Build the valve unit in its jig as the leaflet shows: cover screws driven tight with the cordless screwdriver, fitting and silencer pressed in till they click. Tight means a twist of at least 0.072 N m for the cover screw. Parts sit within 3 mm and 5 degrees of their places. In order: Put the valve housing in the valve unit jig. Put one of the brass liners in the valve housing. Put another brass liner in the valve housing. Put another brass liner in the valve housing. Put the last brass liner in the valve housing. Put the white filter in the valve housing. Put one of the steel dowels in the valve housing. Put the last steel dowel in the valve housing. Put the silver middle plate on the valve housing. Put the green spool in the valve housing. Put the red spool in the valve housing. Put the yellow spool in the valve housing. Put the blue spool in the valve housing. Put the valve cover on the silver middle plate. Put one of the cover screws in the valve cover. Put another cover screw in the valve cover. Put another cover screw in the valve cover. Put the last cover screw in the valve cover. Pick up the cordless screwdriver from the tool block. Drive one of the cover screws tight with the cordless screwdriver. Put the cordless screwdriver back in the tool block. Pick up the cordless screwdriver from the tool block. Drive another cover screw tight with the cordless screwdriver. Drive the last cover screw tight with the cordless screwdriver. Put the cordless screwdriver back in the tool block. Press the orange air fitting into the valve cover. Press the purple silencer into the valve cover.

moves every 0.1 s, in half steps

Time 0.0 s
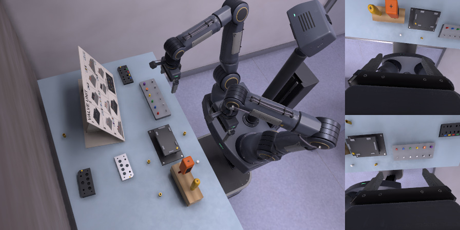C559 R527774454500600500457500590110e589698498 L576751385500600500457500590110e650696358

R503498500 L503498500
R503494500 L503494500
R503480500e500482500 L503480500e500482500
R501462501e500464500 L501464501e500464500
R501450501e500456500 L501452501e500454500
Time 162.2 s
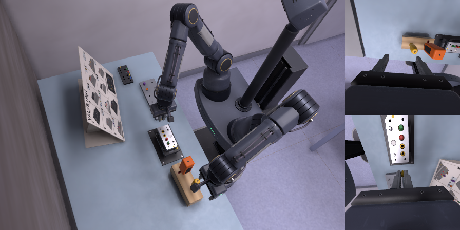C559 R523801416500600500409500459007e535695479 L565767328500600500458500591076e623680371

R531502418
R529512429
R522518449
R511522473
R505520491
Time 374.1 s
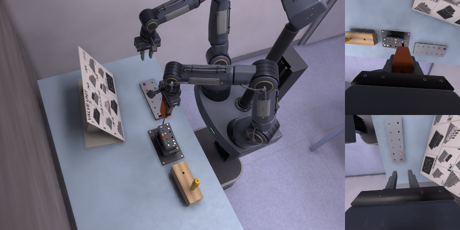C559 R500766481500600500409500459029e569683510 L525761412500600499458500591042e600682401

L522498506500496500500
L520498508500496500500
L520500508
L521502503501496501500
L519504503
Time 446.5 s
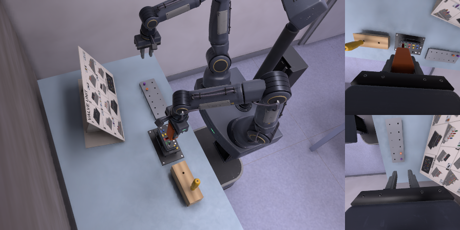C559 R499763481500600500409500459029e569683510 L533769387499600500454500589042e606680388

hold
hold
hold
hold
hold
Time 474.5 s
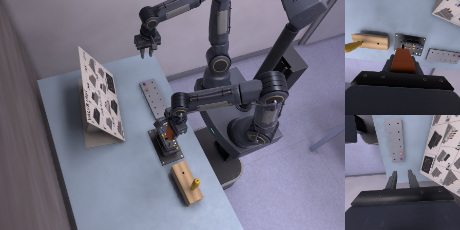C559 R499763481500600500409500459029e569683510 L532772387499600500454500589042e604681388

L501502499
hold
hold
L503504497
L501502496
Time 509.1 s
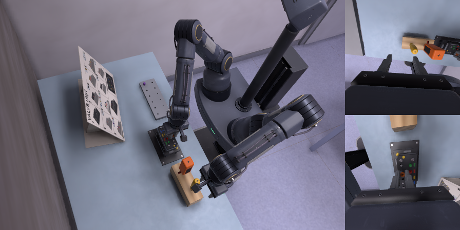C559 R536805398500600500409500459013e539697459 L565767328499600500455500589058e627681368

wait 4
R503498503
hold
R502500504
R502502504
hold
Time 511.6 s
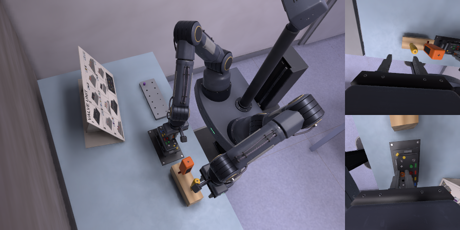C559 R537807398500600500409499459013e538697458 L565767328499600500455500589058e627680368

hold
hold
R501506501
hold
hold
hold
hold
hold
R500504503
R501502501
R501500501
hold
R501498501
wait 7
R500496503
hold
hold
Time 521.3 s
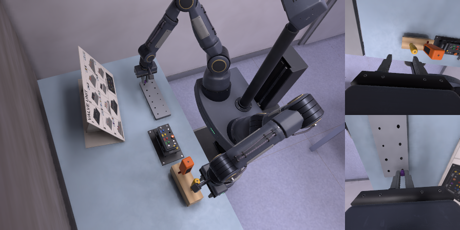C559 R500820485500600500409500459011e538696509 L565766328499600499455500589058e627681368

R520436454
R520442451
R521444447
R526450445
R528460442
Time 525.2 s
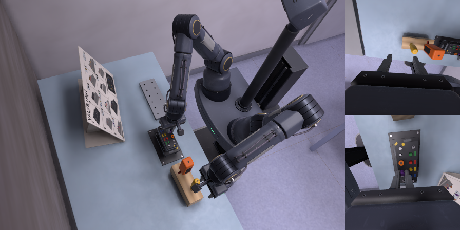C559 R533806405500600500409500459011e537696465 L565767327499600500455500589058e627681368

R501502501
R503502503
R502504504
hold
R500502503
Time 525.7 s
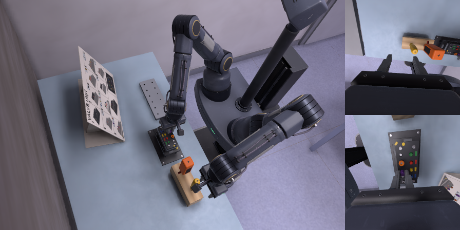C559 R533807406500600500409500459011e537696465 L565767327499600500455500589058e627681368

R501502501
R501502501
R501502501
R501504501
R501504501
R501504501
R501506501
hold
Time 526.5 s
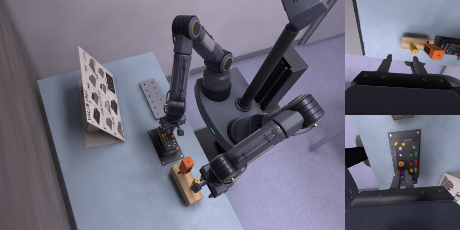C559 R533807406500600500409500459011e536697464 L565767328499600500455500589058e627680368

hold
hold
R501504501
R501502501
R501500501
R501498501
hold
hold
hold
hold
hold
hold
hold
hold
R501496501
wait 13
R501498501500500500514
R501498501500500500506
hold
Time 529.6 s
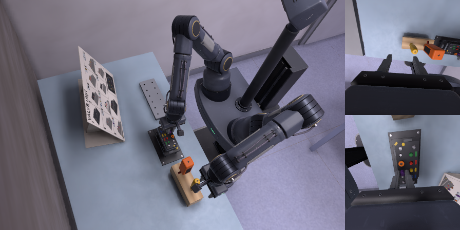C559 R533807405500600500409500459021e536697464 L565767327499600500455500589058e627680368

hold
hold
hold
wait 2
R501484501
R500464503500500500503
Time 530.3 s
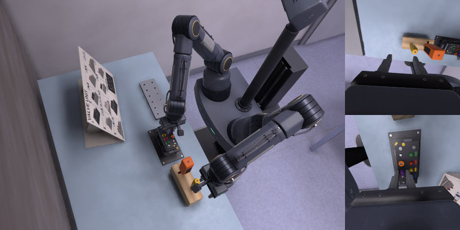C559 R533806405500600500409500459017e537696465 L565767327499600500455500589058e627681368

R496442513
R490430529500500500510
R480440552
R472458569500500500507
R467466581
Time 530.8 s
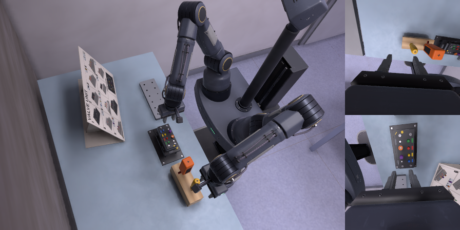C559 R529792415500600500409500459034e542690479 L565767327499600500455500589058e627681368

R469468582500500500507
R469468582
R467466584501500501507
R467468584
R469470582500500500507
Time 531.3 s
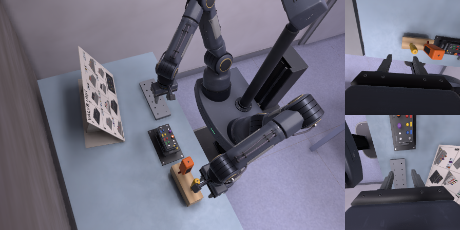C559 R520783436500600500409499459048e552685497 L565767328499600500455500589058e627681368

R470470581
R468468579500500500507
R468466579
R467464581501500501507
R467464581
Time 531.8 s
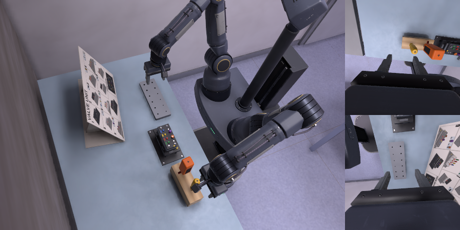C559 R511775458500600499409499459070e563683507 L565767328499600500455500589058e627681368

R467466578503500500507
R467468578
R470468572500500500503
R477474561
R486482539
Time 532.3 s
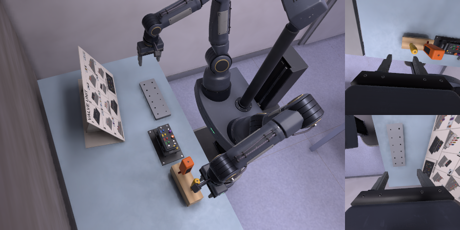C559 R503766477500600499409500459080e569682510 L565766328499600500455500589058e627681368

R494490522
R499496507
hold
hold
hold
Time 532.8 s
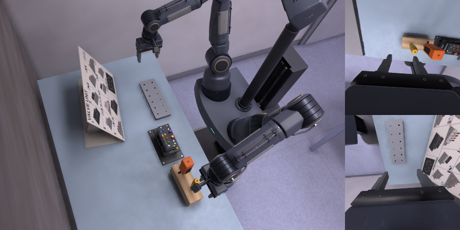C559 R501765479500600500409500459080e570682510 L565767328499600500455500589058e627681368

hold
R503500500
hold
hold
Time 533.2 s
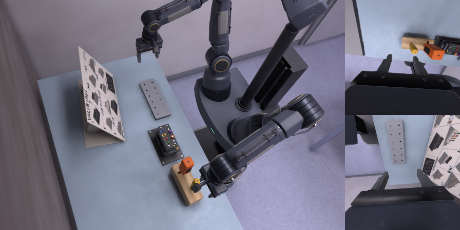C559 R502766479500600500409500459080e570682510 L565767328499600500455500589058e627681368

hold
hold
hold
hold
hold
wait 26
done
